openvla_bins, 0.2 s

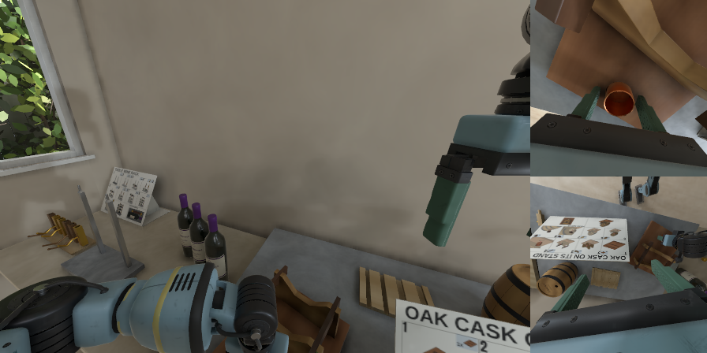R 247 60 206, 0 94 34, -100 0 0, 110. L -15 413 394, 0 94 35, 96 10 -28, 64. Base. Camera 565, 0 -94 -34

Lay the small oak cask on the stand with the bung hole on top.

128 128 128 128 128 128 255 127 118 124 130 128 128 148 128 128 128
